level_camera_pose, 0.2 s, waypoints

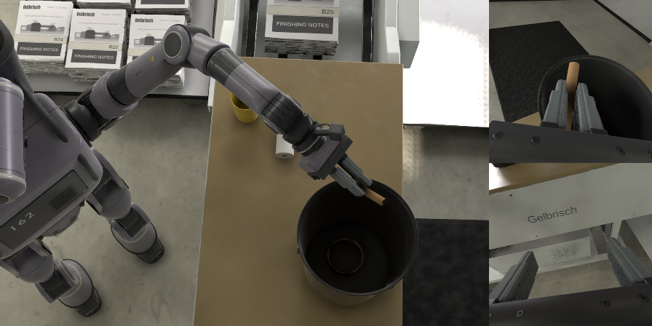R -673 1666 133, 87 47 -11, -13 0 -99, 94. L 163 1423 439, 71 46 -54, -60 1 -80, 15. Camera 2827, -4 94 32, 100 4 0
R332916283587547489487500401094 L541856360571546446440501420015

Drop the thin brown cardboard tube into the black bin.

L539856347577542451446500416010
